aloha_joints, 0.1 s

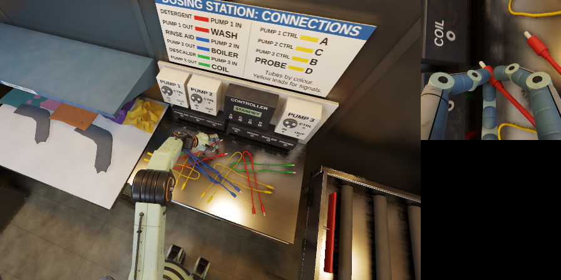R joints -18 43 84 -78 47 -63, 676 40 961, 57 -55 -61, -48 39 -79, 9, tips 0 -10 143, 12 5 145, -13 5 145. Torso joints 280. Base. Camera 199 -141 1909, 44 20 -88, 38 -93 -2
[-0.311, 0.759, 1.471, -1.367, 0.823, -1.096, 0.06, 0.000, -0.010, 0.143, 0.012, 0.005, 0.145, -0.013, 0.005, 0.145, 0.280, 0.000, 0.000, 0.000]

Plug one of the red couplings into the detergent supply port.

[-0.330, 0.726, 1.524, -1.445, 0.758, -1.137, 0.00, 0.000, -0.008, 0.143, -0.005, 0.002, 0.136, 0.005, 0.001, 0.136, 0.280, 0.000, 0.000, 0.000]
